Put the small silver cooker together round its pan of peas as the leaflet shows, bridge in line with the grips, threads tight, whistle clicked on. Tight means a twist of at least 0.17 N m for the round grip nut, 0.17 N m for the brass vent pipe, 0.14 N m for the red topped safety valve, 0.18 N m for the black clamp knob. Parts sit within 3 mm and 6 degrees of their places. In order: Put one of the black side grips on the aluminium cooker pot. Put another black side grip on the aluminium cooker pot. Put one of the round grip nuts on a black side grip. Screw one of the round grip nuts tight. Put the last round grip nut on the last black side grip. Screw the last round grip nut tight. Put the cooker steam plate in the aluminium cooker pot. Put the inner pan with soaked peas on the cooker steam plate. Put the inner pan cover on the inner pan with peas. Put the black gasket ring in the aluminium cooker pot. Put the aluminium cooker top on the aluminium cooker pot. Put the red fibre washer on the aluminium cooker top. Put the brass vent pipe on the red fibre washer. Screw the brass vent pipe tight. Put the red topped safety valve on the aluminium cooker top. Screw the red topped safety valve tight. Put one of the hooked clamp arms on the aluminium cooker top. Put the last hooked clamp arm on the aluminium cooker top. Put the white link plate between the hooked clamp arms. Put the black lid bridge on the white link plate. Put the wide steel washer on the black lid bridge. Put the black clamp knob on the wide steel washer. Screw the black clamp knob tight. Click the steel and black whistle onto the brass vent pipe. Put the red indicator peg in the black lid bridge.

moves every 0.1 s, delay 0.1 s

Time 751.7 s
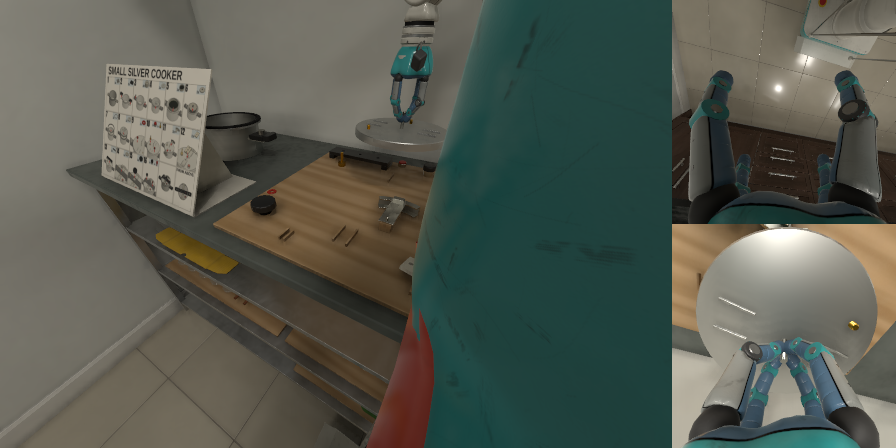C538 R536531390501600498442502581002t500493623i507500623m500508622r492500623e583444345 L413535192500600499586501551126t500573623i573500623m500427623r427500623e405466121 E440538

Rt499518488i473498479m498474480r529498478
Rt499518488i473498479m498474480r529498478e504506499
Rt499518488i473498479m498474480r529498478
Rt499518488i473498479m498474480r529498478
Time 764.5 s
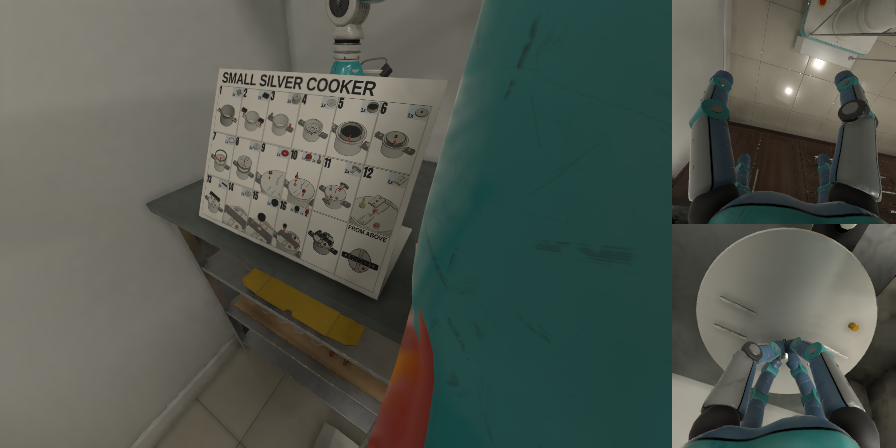C538 R505536402501600503426503433002t500493623i507500623m500508622r493500623e557452360 L413534194500600499587501550126t500573623i573500623m500427623r427500623e405465123 E440538

Rt498519487i473497479m496476482r529497476
Rt498519487i473497479m496476482r529497476
Rt498519487i473497479m496476482r529497477
Rt498519487i473497479m496476482r529497477
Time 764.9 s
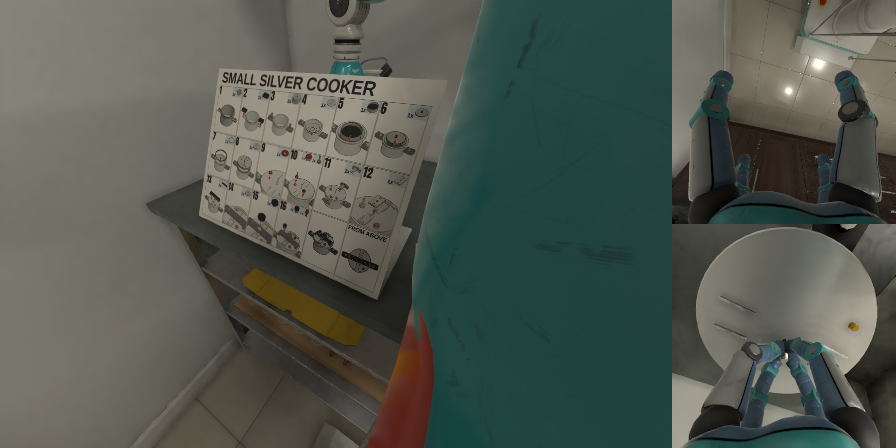C538 R505536402501600503426503433002t500493623i507500623m500508622r493500623e557452360 L413534194500600499587501550126t500573623i573500623m500427623r427500623e405465123 E440538

Rt498519487i473497479m496476482r529497477
Rt498519487i473497479m496476482r529497477
R500498499t498519487i473497479m496476483r529497477
R500499499t498519487i473497479m496476483r529497477
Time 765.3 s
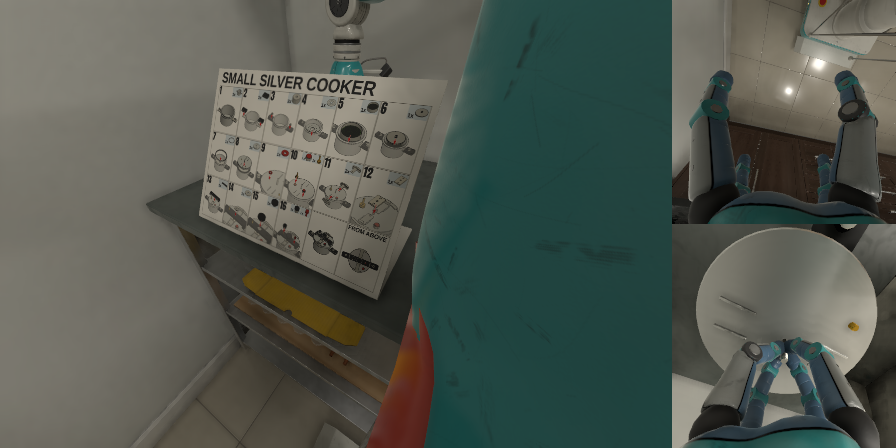C538 R505536402501600503426503433002t500493623i507500623m500508622r493500623e557452360 L413534194500600499587501550126t500573623i573500623m500427623r427500623e405465123 E440538

Rt498519487i473497479m496476483r529497477
R501498499t498519487i473497479m496476482r529497477
R501498499t498519487i473497479m496476482r529497477
R501498499t498519487i473497479m496476482r529497477
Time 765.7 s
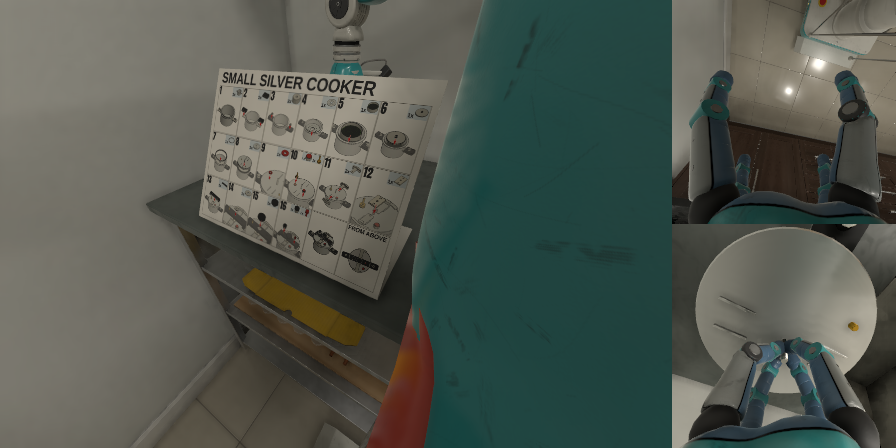C538 R505537402501600503426503433002t500493623i507500623m500508622r493500623e557452360 L413534194500600499587501550126t500573623i573500623m500427623r427500623e405465123 E440538

R501498500t498519487i473497479m496476482r529497477
Rt498519487i473497479m496476482r529497477
R500498500t498519487i473496479m496476482r529497477
Rt498519487i473496479m496476482r529497477
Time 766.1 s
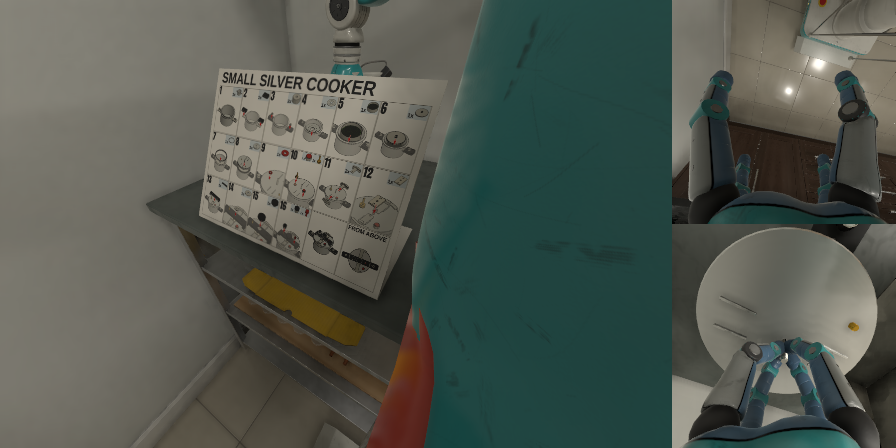C538 R505537402501600503426503433002t500493623i507500623m500508622r493500623e557452360 L413534194500600499587501550126t500573623i573500623m500427623r427500623e405465123 E440538

R500498499t498519487i473496478m496476482r529497477
R501498499t498519487i473496478m496476482r529497477
R501498499t498519487i473496479m496476482r529497477
Rt498519487i473496479m496476482r529497477
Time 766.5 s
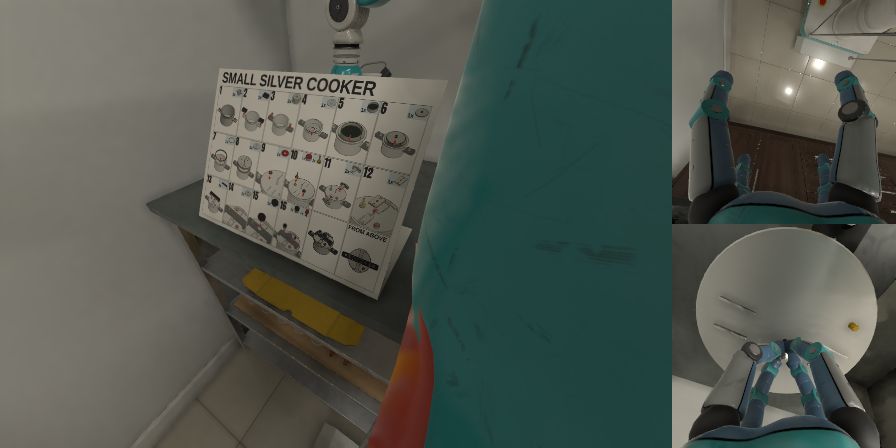C538 R505538402501600503426503433002t500493623i507500623m500508622r493500623e557452360 L413534194500600499587501550126t500573623i573500623m500427623r427500623e405465123 E440538

R500498499t498519487i474496479m496476482r529497477
R500499500t498519487i474496479m496476482r529497477
R500500500t498518488i473496479m496476483r529497477
R500497500t498518488i473496479m496476483r529497477
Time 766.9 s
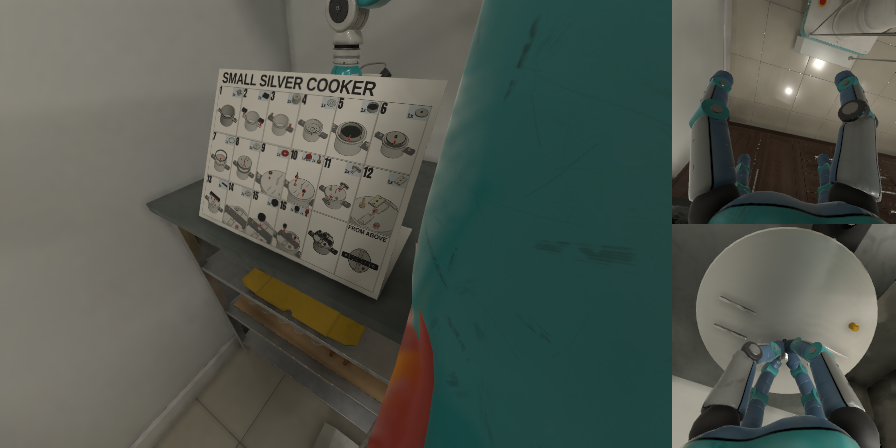C538 R505538402501600503426503433002t500493623i507500623m500508622r493500623e557452361 L413534194500600499587501550126t500573623i573500623m500427623r427500623e405465123 E440538

Rt498518488i473496479m496477483r529496477
Rt498519487i474496479m496476483r529496477
Rt498519487i473496479m496476483r529496477
Rt498519487i474496479m496476482r529496477
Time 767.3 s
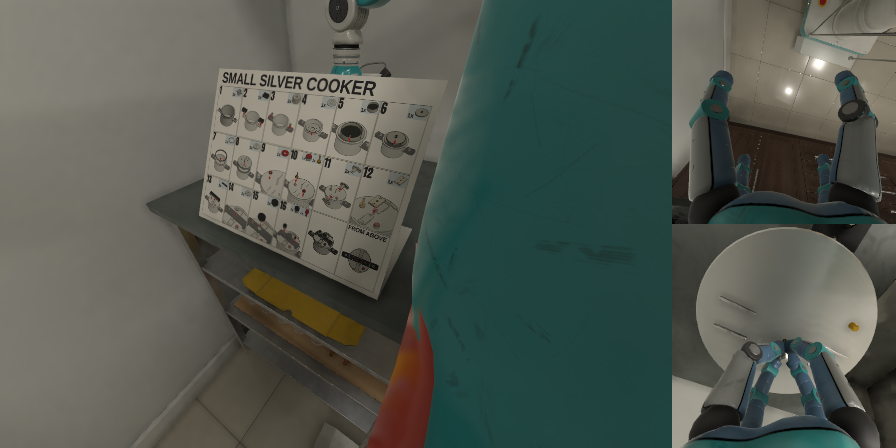C538 R505538402501600503426503433002t500493623i507500623m500508622r493500623e557452361 L413534194500600499587501550126t500573623i573500623m500427623r427500623e405465123 E440538

Rt498519487i474496479m496476482r529496477
Rt498519487i474496479m496476482r529496477
Rt498519487i474496479m496476482r529496477
Rt498519487i474496479m496476482r529496477
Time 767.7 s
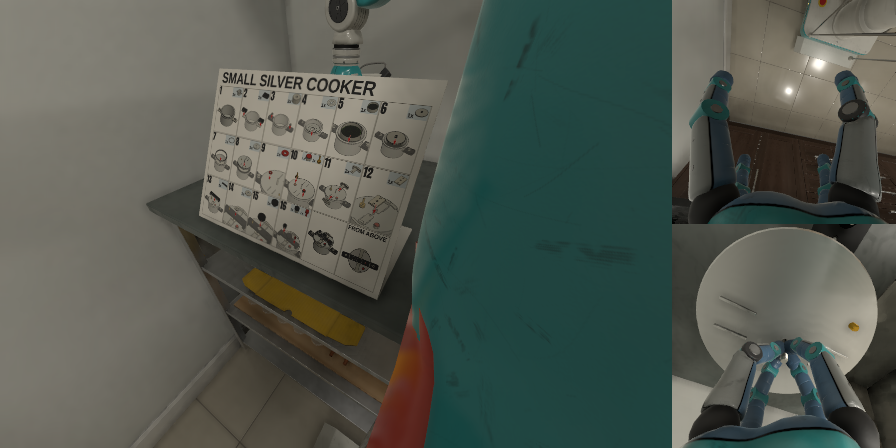C538 R505538402501600503426503433002t500493623i507500623m500508622r493500623e557452361 L413534194500600499587501550126t500573623i573500623m500427623r427500623e405465123 E440538

Rt498519487i474496480m496476483r529496477
Rt498519487i474496480m496476483r529496477
Rt498519487i474496480m496476483r529496477
Rt498519487i474496480m496476483r529496477
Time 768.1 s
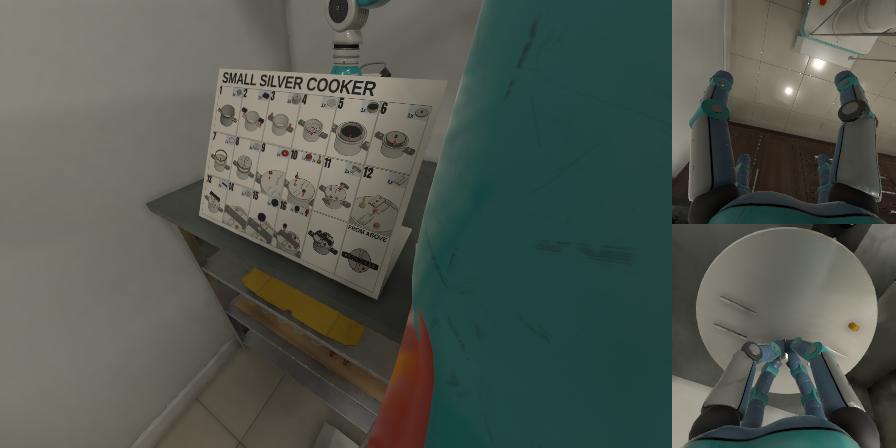C538 R505538402501600503426503433002t500493623i507500623m500508622r493500623e557452361 L413534194500600499587501550126t500573623i573500623m500427623r427500623e405465123 E440538

Rt498519487i474496480m496476483r529496477
R501498499t498519487i474496480m496476483r529496477
Rt498519487i474496480m496476483r529496477
Rt498519487i474496480m496476483r529496477
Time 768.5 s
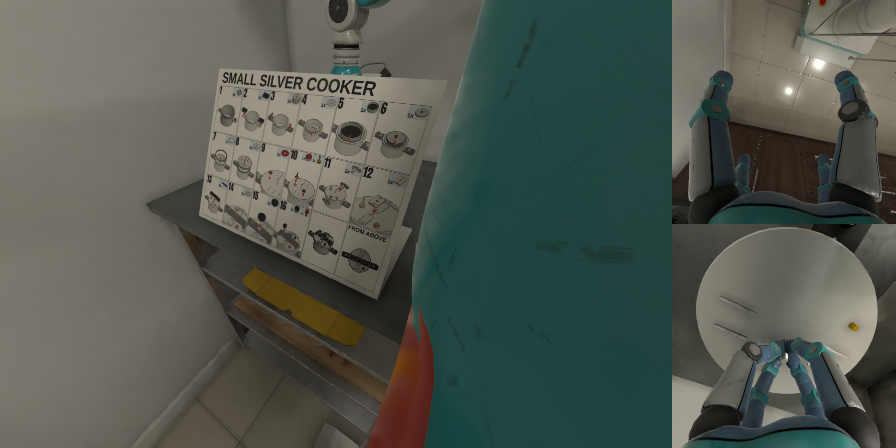C538 R505538402501600503426503433002t500493623i507500623m500508622r493500623e557452361 L413534194500600499587501550126t500573623i573500623m500427623r427500623e405465123 E440538

R501499500t498519487i474496480m496476483r529496477
Rt498519487i474496480m496476483r529496477
Rt498519487i474496480m496476483r529496477
R500498500t498519487i474496480m496476483r529496477
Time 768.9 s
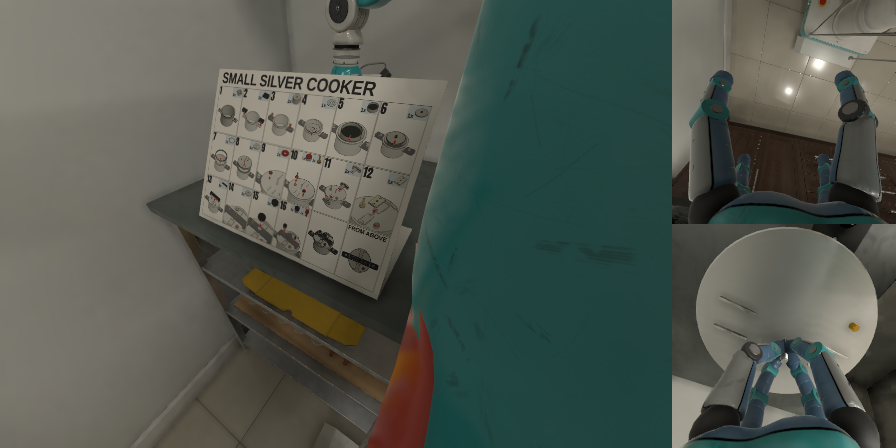C538 R505538403501600503426503433002t500493623i507500623m500508622r493500623e557453361 L413534194500600499587501550126t500573623i573500623m500427623r427500623e405465123 E440538

Rt498519487i474496480m496476483r529496477
Rt498519487i474496480m496476483r529496477
Rt498519488i474496480m495476483r529496477
Rt498519488i474496480m495476483r529496477
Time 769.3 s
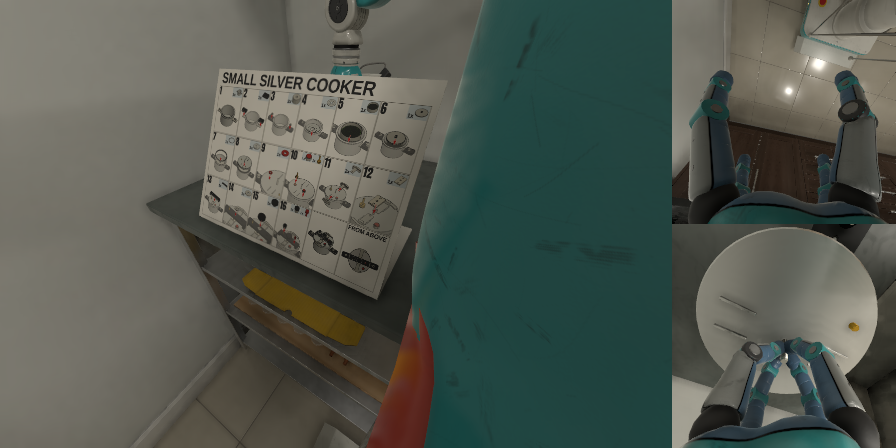C538 R505538403501600503426503433002t500493623i507500623m500508622r493500623e556453361 L413534194500600499587501550126t500573623i573500623m500427623r427500623e405465123 E440538

Rt498518488i474496480m495476483r529496477
Rt498518487i474496480m495476483r529496477
Rt498519487i474496480m495476483r529496477
Rt498518487i474496480m495477483r529496477
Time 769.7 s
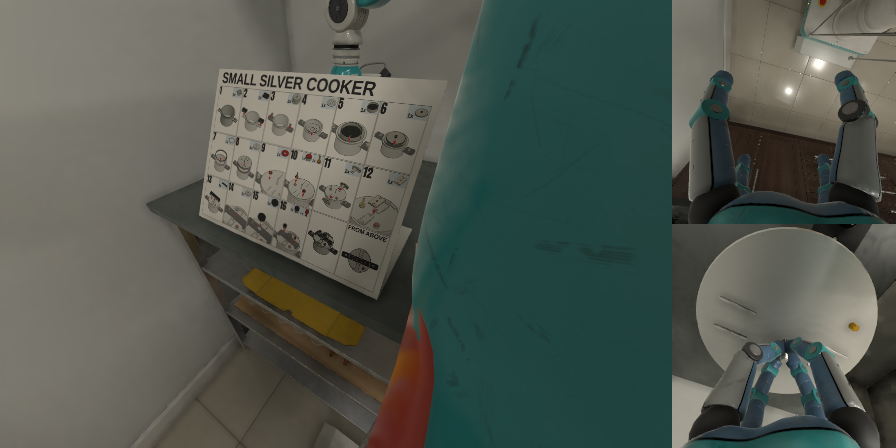C538 R505538403501600503426503433002t500493623i507500623m500508622r493500623e556453361 L413534194500600499587501550126t500573623i573500623m500427623r427500623e405465123 E440538

Rt498518488i474496480m495476483r529496477
Rt499511494i483498490m498485491r519498488
Rt500502499i497499499m499497499r504499499
Rt500499500i501500500m500501500r499500500
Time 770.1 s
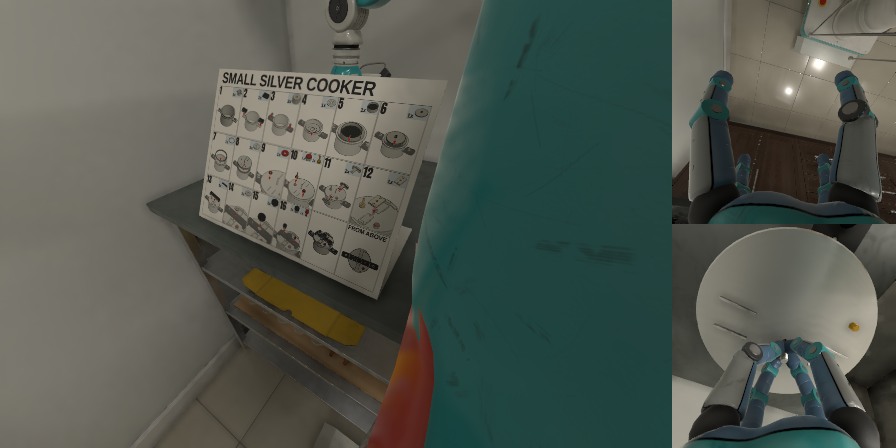C538 R505538403501600503426503433002t500493623i508500623m500508622r493500623e556453361 L413534194500600499587501550126t500573623i573500623m500427623r427500623e405465123 E440538

R501499500t500498500i502500500m500502500r498500500
Rt500497499i503500499m500503499r497500499
Rt500494499i506500499m500506499r493500499
Rt500485499i515500499m500515500r485500499
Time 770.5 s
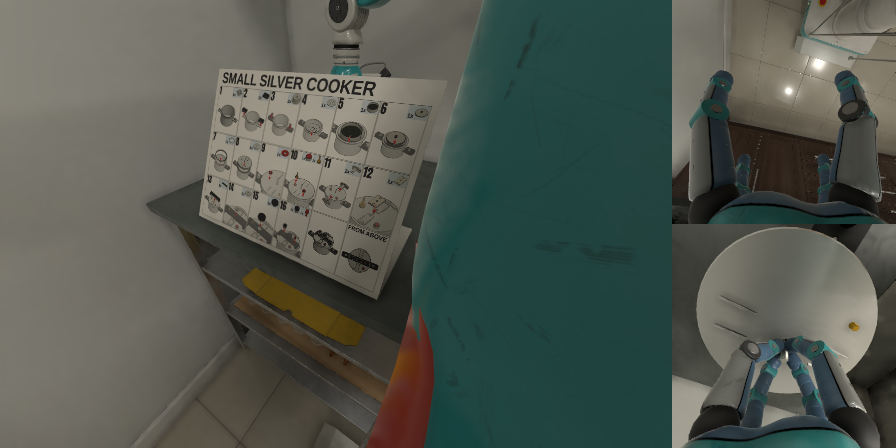C538 R505538403501600503426503433008t500490623i511500623m500511622r490500623e556453361 L413534194500600499587501550126t500573623i573500623m500427623r427500623e405465123 E440538

Rt500487500i513500500m500513501r487500500
Rm500508501
Ri504500501
hold
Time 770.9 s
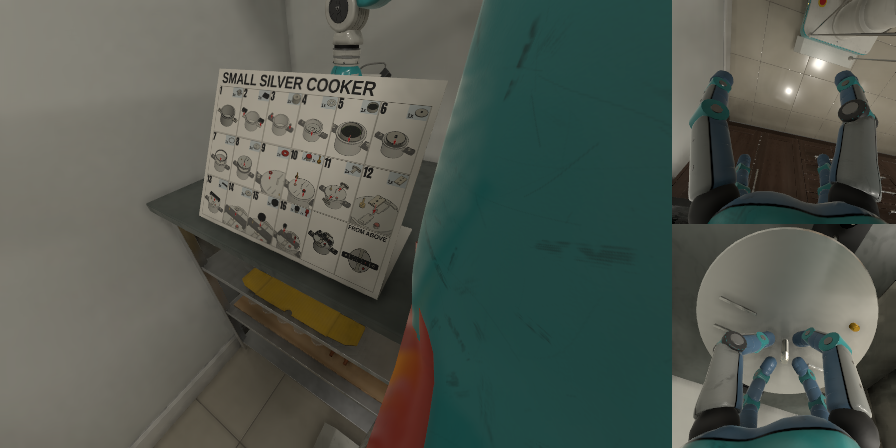C538 R505538403501600503426503433033t500477623i523500623m500523623r478500623e556453361 L413534194500600499587501550126t500573623i573500623m500427623r427500623e405465123 E440538

hold
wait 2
R501493499
R502486498
R504479497500503500500
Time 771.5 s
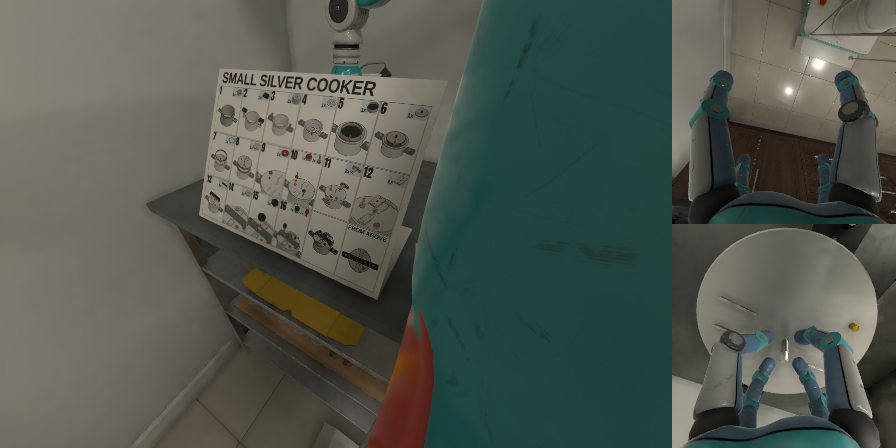C538 R505537402501600503426503433034t500476623i524500623m500523623r476500623e557452361 L413534194500600499587501550126t500573623i573500623m500427623r427500623e405465123 E440538

R507476496500507500500
R511482494499512501500
R515490492499516501500
R516493492499518500500
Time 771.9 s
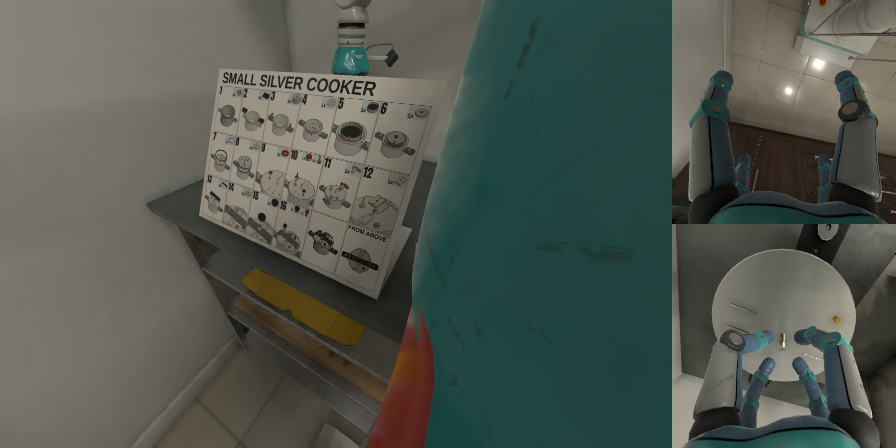C538 R508529401501600503419502441034t500476623i524500623m500523623r476500623e562449359 L413534194500600499587501550126t500573623i573500623m500427623r427500623e405465123 E440538

R516493491499518500500
R516494490499518500500
R516494491499518500500
R517495491499517501500
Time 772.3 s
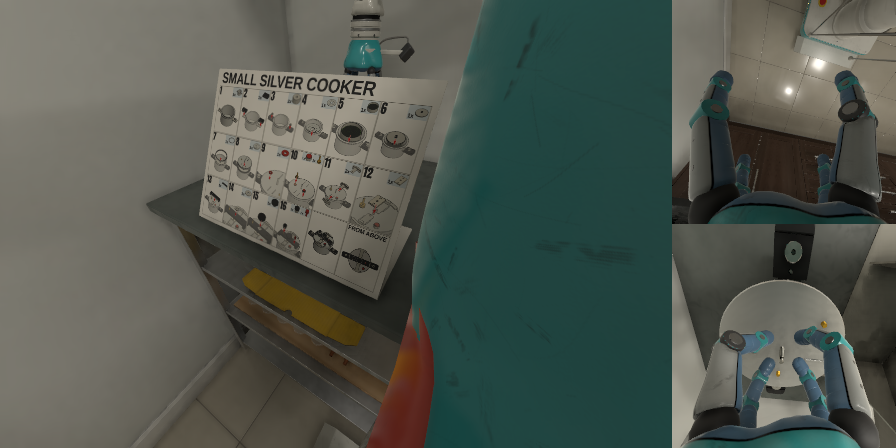C538 R516527396501600501405502468034t500476623i524500623m500523623r476500623e571447355 L413534194500600499587501550126t500573623i573500623m500427623r427500623e405465123 E440538

R516495491499517501500
R513495493499514500500
R509495495499510500500
R505497497500505500500 L500499500
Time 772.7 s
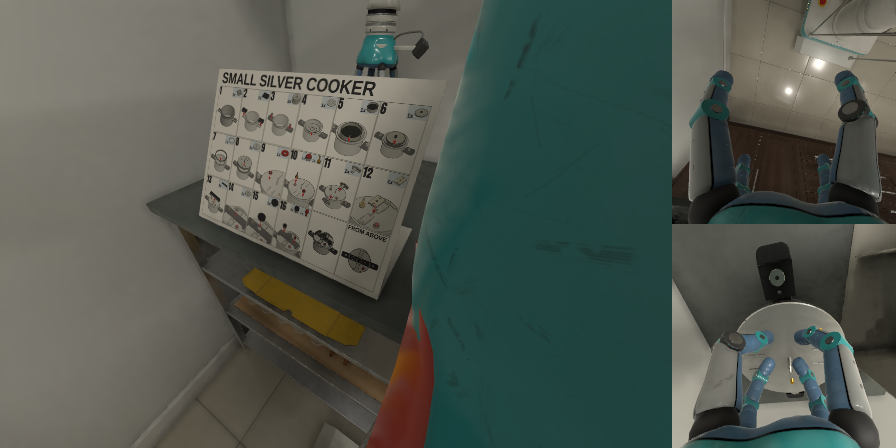C538 R522525393501600499400501491034t500476623i524500623m500523623r476500623e577446352 L413534194500600499587501550126t500573623i573500623m500427623r427500623e405465123 E440538

hold
hold
hold
B497500500
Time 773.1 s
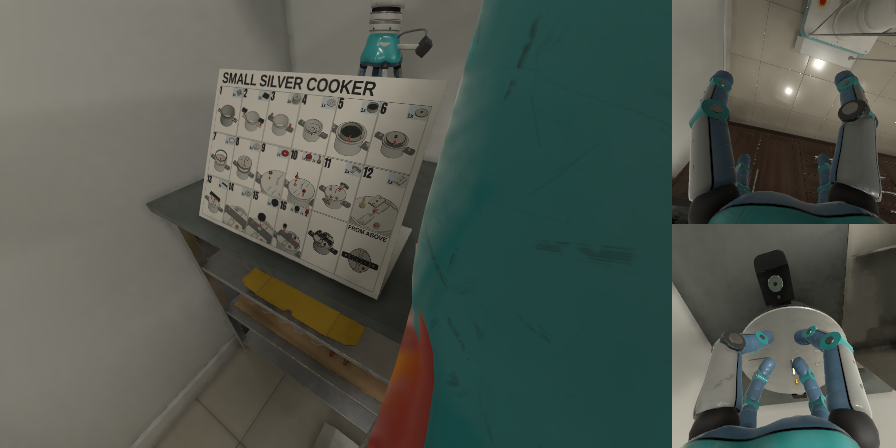C538 R522525393501600500400501493034t500476623i524500623m500523623r476500623e577446352 L413534194500600499587501550126t500573623i573500623m500427623r427500623e405465123 E440538

B488500500
B477500500
B465499503
B455499505
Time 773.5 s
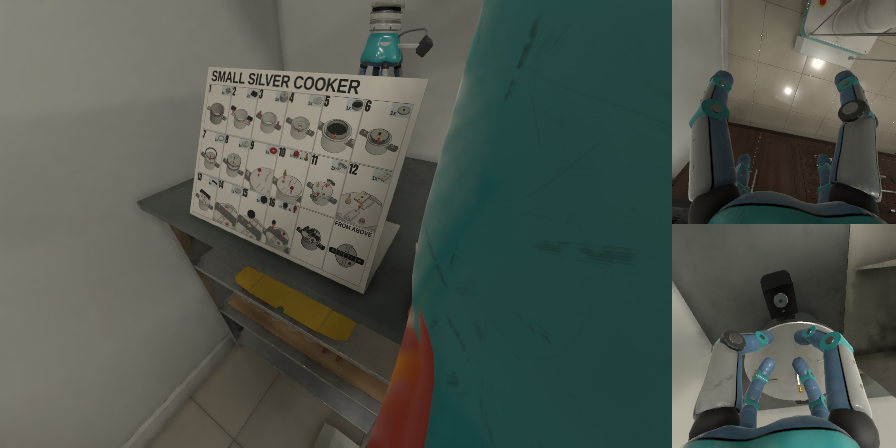C537 R525524391501600499400501493034t500476623i524500623m500523623r476500623e579445350 L416533191500600499587501550126t500573623i573500623m500427623r427500623e407464122 E440538

B447498504
B441498504
B437498502
B436498501
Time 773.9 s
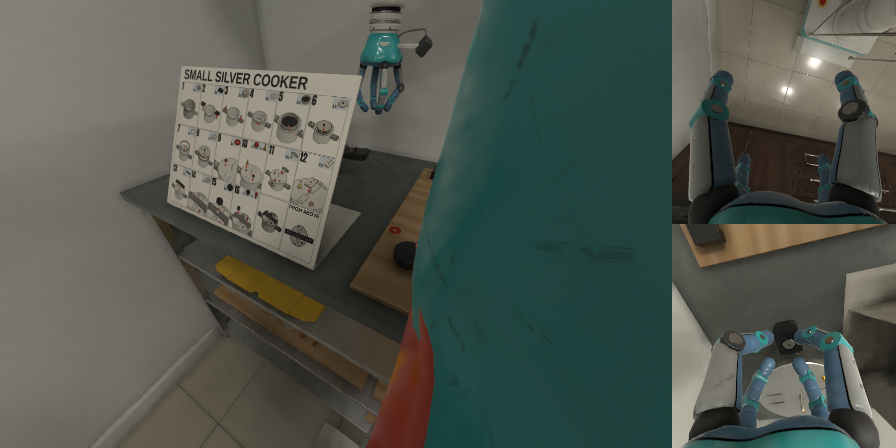C538 R524524390501600499400501493034t500476623i524500623m500523623r476500623e576445351 L416533190500600499586501550126t500573623i573500623m500427623r427500623e405464122 E440538

R501498500 B438498500
B443498499
B450498498
B459498498
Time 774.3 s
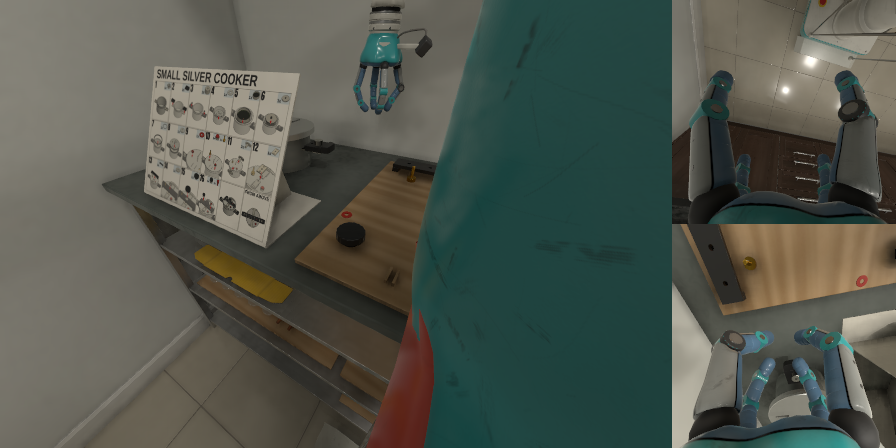C538 R525526391501600500400500492034t500476623i524500623m500523623r476500623e577448351 L417535190499600499586501551126t500573623i573500623m500427623r427500623e407467122 E440538

B471498497
B483498497
hold
hold
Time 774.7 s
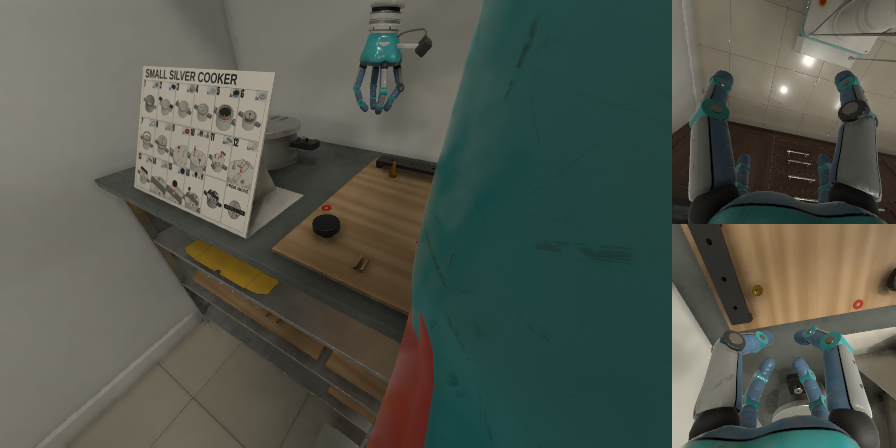C538 R523526393500600500400500493034t500476623i524500623m500523623r476500623e577447352 L414535194499600499587501550126t500573623i573500623m500427623r427500623e405467124 E440538

hold
hold
hold
hold
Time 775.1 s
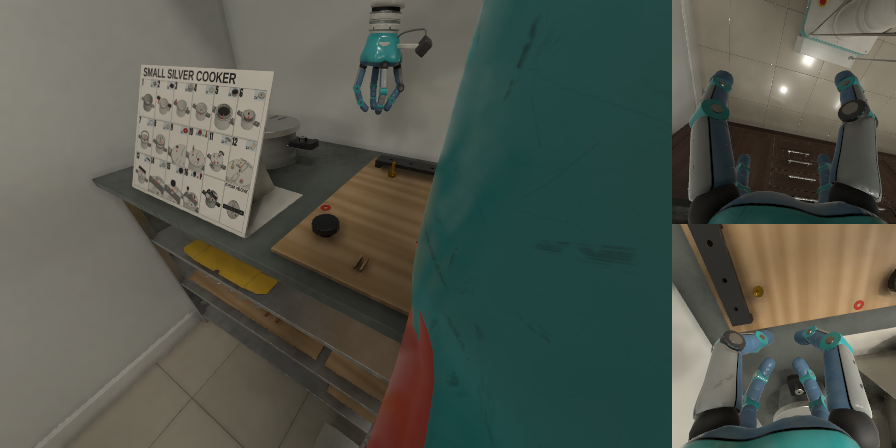C538 R523526393501600500400501493034t500476623i524500623m500523623r476500623e578447351 L414535194499600499587501550126t500573623i573500623m500427623r427500623e406466123 E440538

hold
hold
hold
Rm500501500 B500500500
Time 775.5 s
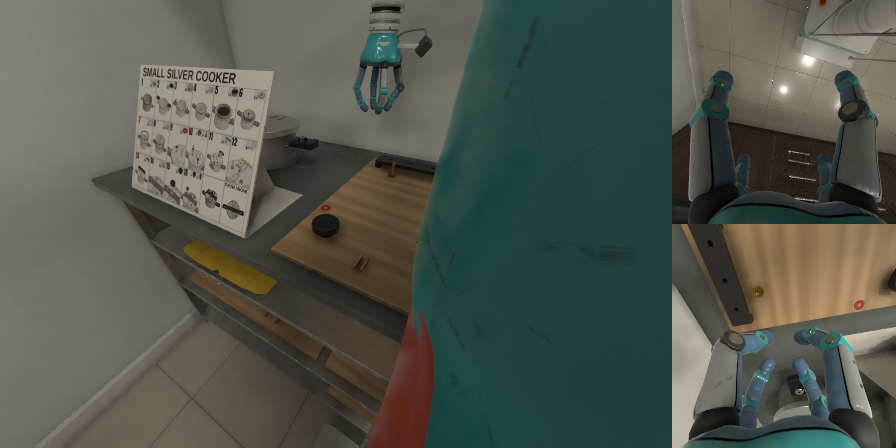C538 R523526393501600500400501493034t500476623i524500623m500523623r476500623e578447351 L414535194500600499587501550126t500573623i573500623m500427623r427500623e406466123 E440538

Rt500494502i509500502m500506502r491500503
Rt500479505i525500505m500521505r472500504
Rt500465504i557500495m500538503r449500498
Rt500460498i561500485m500542498r443500488
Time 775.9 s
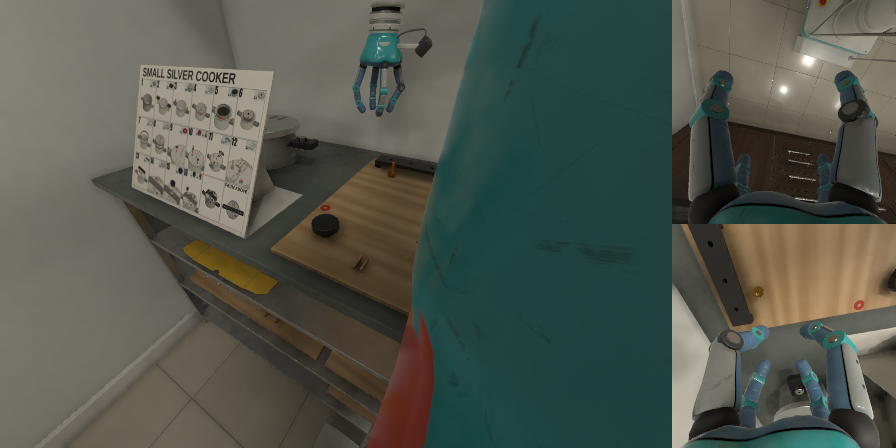C538 R523526393501600500400501493058t500464627i539500627m500535627r461500627e578447351 L414535194500600499587501550126t500573623i573500623m500427623r427500623e406466123 E440538

Rt500472496i541500486m500532495r459500486
Rt500484495i520500489r478500488
Rt500493498i511500492r489500492
Rt500497499i508500493r491500493
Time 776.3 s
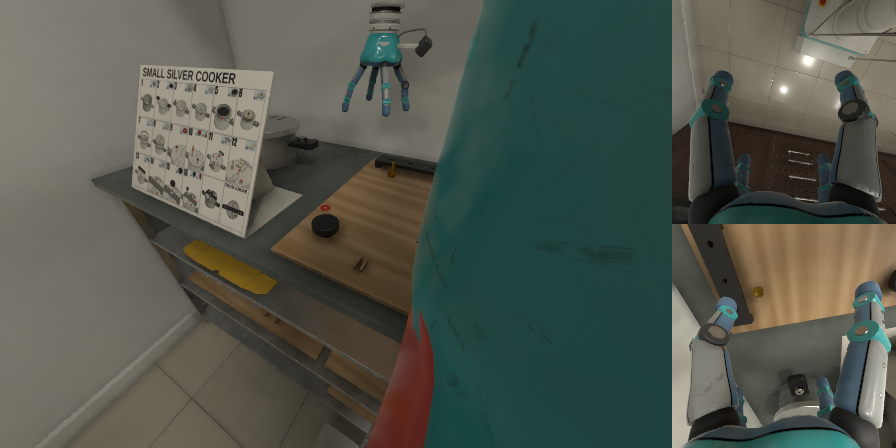C538 R523526393501600500400501493126t500428623i590500613m500572623r411500614e578447351 L414535194500600499587501550126t500573623i573500623m500427623r427500623e406466123 E440538

Ri506500495r494500496
R500499499t500504500m500497500r495500496
R498504494500497500500t500513500m500488500
R494510487500493500500m500488500
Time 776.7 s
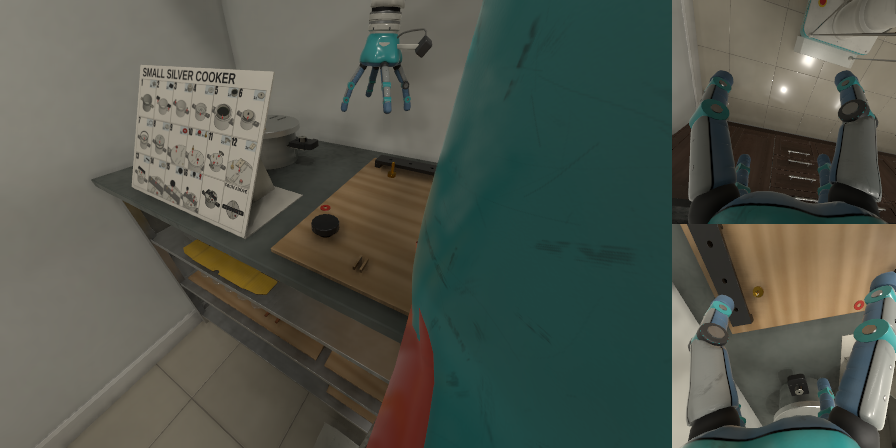C538 R523526393501600500400501493126t500430623i596500608m500571623r404500609e578447351 L414535194500600499587501550126t500573623i573500623m500427623r427500623e406466123 E440538

R488517479500489500500t500510500m500489500
R482523473500486500500t500507500m500489500
R480526469500484500500t500505500m500489500
R480526468500483500500t500505500m500489500
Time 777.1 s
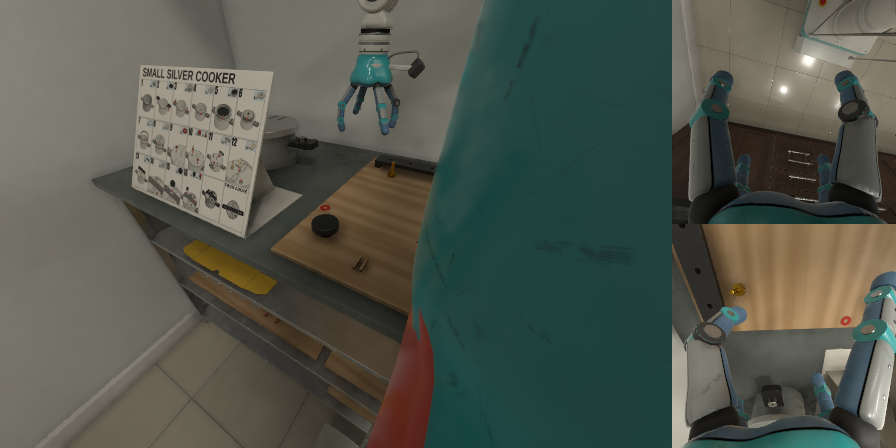C538 R517535383501600500403501475100t500443623i596500608m500556624r407500612e575448353 L414535194500600499587501550126t500573623i573500623m500427623r427500623e406466123 E440538

R482525469500484500500t500505500m500489500
R483525471500484500500t500507500m500489497
R481525472500484500500t500508500m500488494
R479526473500484500500t500508500m500488490
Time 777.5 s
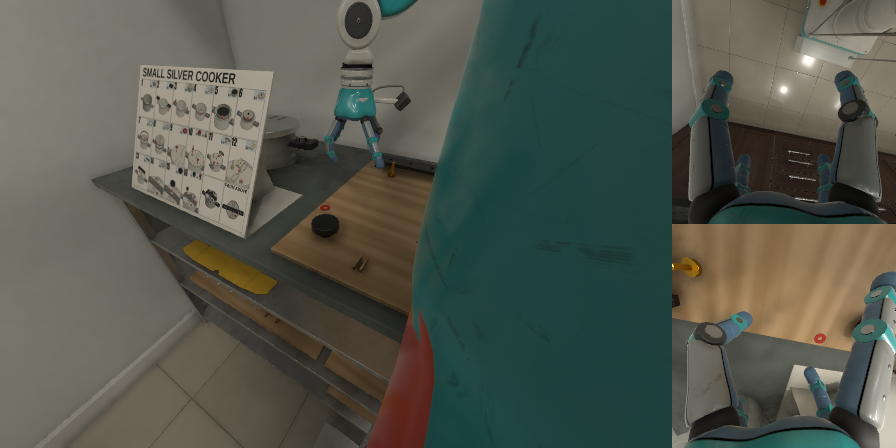C538 R508547370501600500412501452079t500450623i596500608m500542622r408500612e568452357 L414535194500600499587501550126t500573623i573500623m500427623r427500623e406466123 E440538

R477528474500485501500t500508498m500488490e469513511
R476528476500486500500t500507496m500489493
R479523481500489500500t500509493m500491497
R484517487500492500500t500511490m500497499
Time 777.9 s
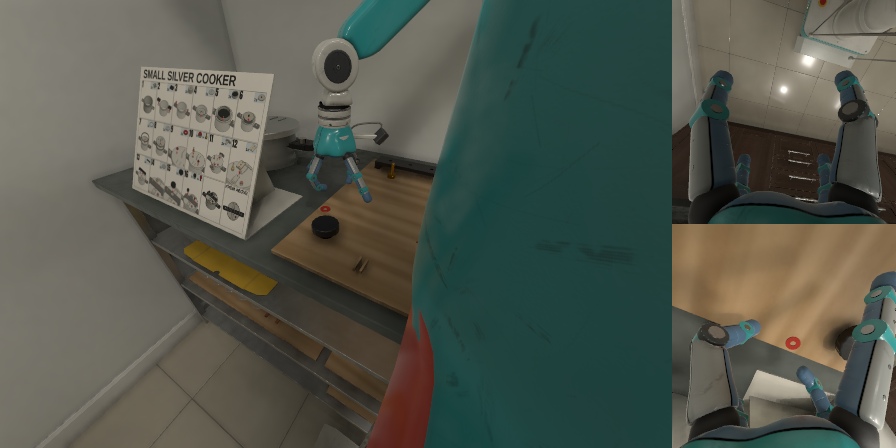C538 R498561359501600500425501434055t500460621i596500608m500528612r408500612e555459362 L414536194500600499587501550126t500573623i573500623m500427623r427500623e406467123 E440538

R491508493500495501500t500512492m500496500
Rt500509495
Rt500507498m500498500
R501498500t500501501m500498499
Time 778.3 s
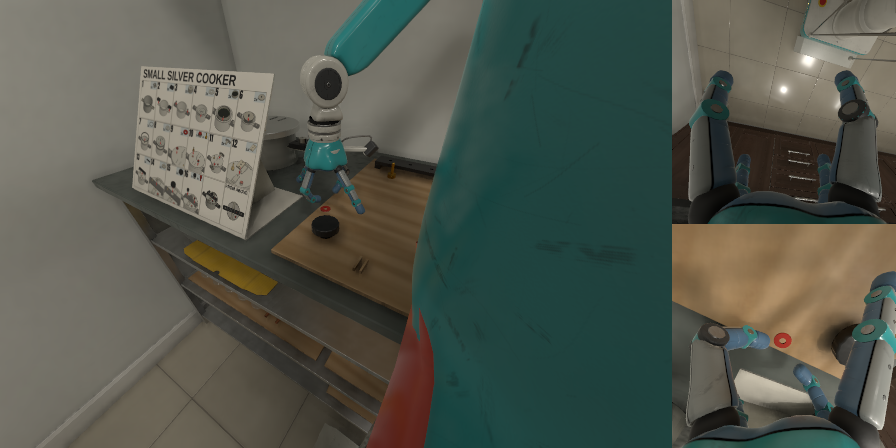C538 R495564356501600500429501429037t500474612i596500608m500524612r408500612e549462363 L414536194500600499587501550126t500573623i573500623m500427623r427500623e406467123 E440538

Rt500496502i498500502m500495498r498500498
Rt500500499i499500500m500500499r496500497
Rt500504498m500501500r498500498
Rr498500498
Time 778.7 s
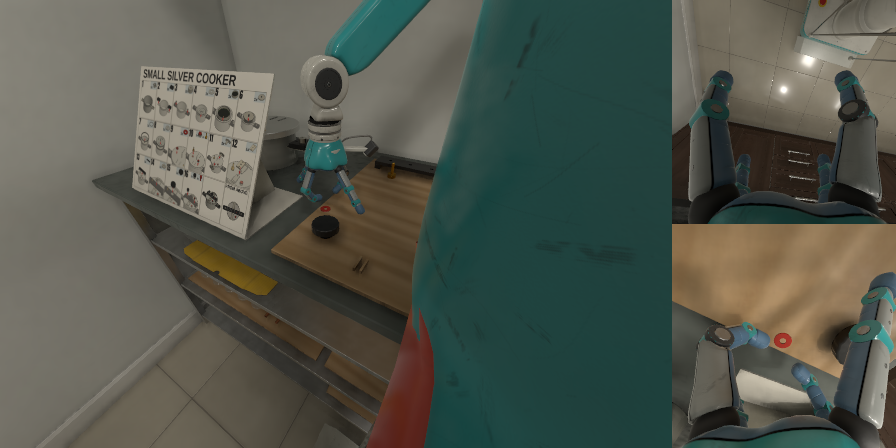C538 R495564356501600500429501429036t500473612i595500610m500521610r407500612e549462363 L414536194500600499587501550126t500573623i573500623m500427623r427500623e406467123 E440538

Ri502500498r497500497
Rt500501500i502500498r494500495
Ri502500498
Rr497500497
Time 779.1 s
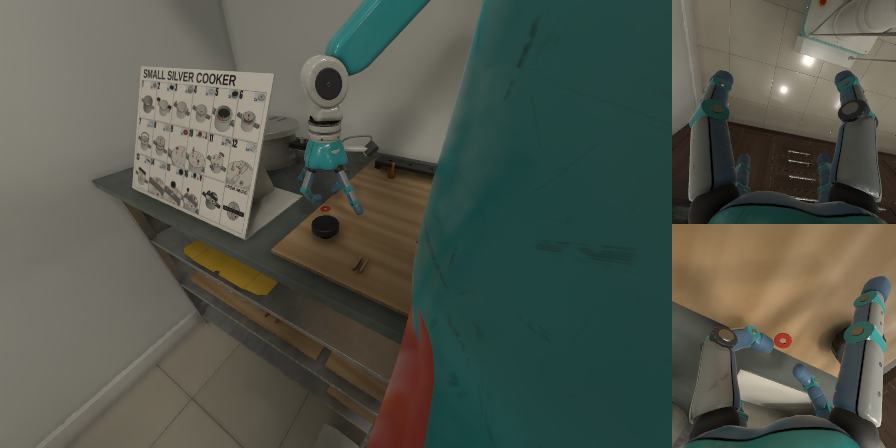C538 R495564356501600500429501430033t500477611i592500612m500523611r407500611e549462363 L414536194500600499587501550126t500573623i573500623m500427623r427500623e406467123 E440538

Ri502500498r498500498
Ri502500498
Rr497500497
hold
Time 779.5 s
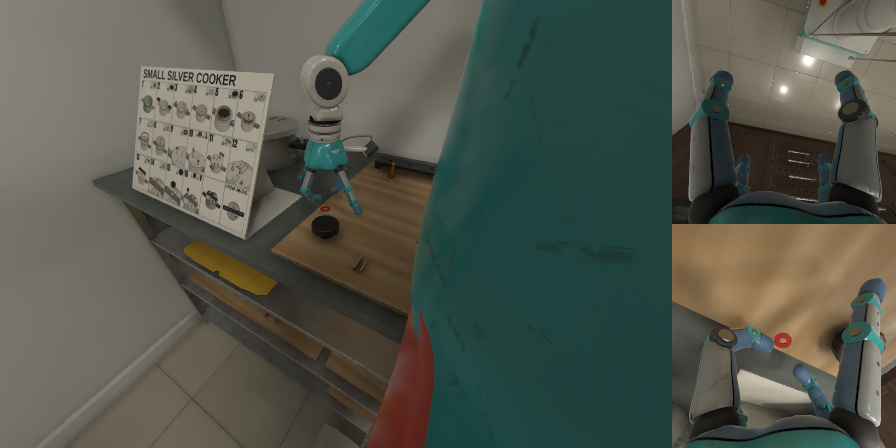C538 R495564356501600500429501430033t500477611i591500613m500523611r406500611e549462363 L414536194500600499587501550126t500573623i573500623m500427623r427500623e406467123 E440538

hold
hold
hold
hold
hold
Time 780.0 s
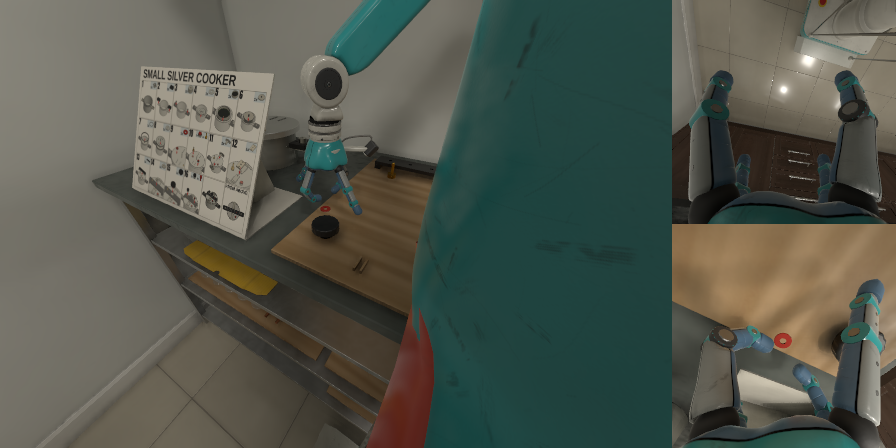C538 R495564356501600500429501430033t500477611i590500614m500523611r406500610e549462363 L414536194500600499587501550126t500573623i573500623m500427623r427500623e406467123 E440538

hold
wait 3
R500501500
R499503500
R499504500
